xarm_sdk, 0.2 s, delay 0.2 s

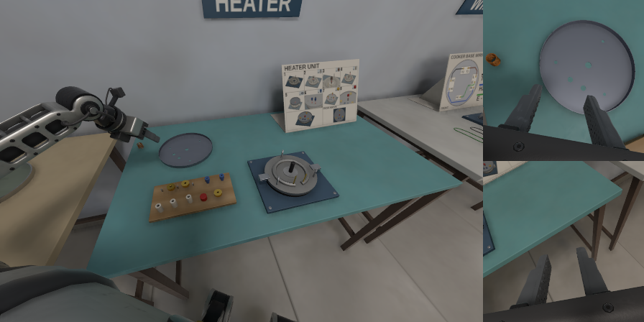R 375 -458 991, 76 11 -64, 15 -99 0, 34. L 464 466 926, 56 0 -83, 3 -100 1, 54. Base. Head 17 44. Camera 118 24 1257, 69 21 -70, 29 -96 0
right.set_servo_cartesian([374.8, -458.1, 991.5, -179.8, -50.1, 8.3])
right.set_gripper_position(260)
left.set_servo_cartesian([463.8, 466.3, 926.2, 179.2, -34.3, 1.9])
left.set_gripper_position(417)
base.move(0.0, 0.0, 0.0)
head.move(16.8, 44.1)

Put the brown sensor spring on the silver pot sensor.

right.set_servo_cartesian([375.0, -458.0, 991.5, -179.8, -50.0, 8.4])
left.set_servo_cartesian([487.7, 555.8, 881.4, 179.7, -36.2, 19.7])
left.set_gripper_position(332)
